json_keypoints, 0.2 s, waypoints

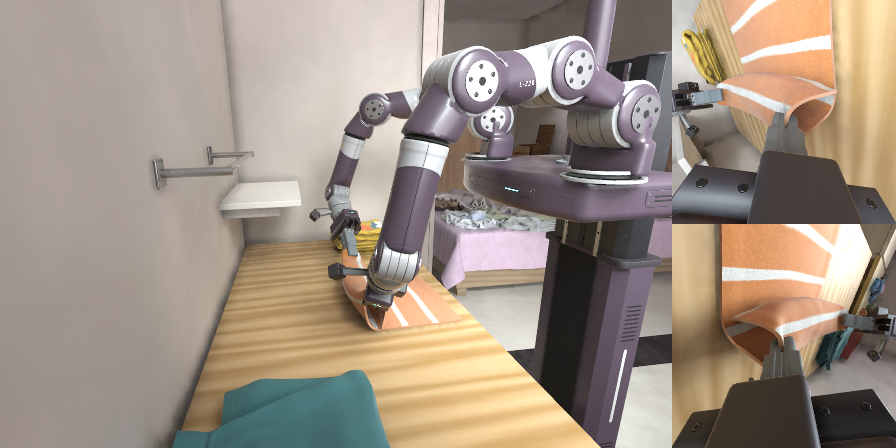R 453 -170 870, -4 78 -63, -37 57 73, 3. L 454 81 869, -4 -77 -63, 37 58 -73, 3. Base. Camera 627 756 1212, -14 -96 -26, -99 15 -3
{"right": {"points": [458.1, -263.7, 944.7, 457.0, -176.7, 861.2, 448.5, -163.7, 878.0]}, "left": {"points": [458.8, 174.3, 944.9, 458.3, 88.1, 860.6, 449.8, 74.9, 877.2]}, "base": [0.0, 0.0, 0.000]}

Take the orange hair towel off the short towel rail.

{"right": {"points": [467.3, -264.2, 933.4, 467.7, -176.4, 851.0, 459.9, -165.0, 865.6]}, "left": {"points": [468.6, 175.2, 934.0, 469.0, 88.2, 850.8, 461.3, 76.6, 865.2]}, "base": [0.1, 0.2, 0.000]}
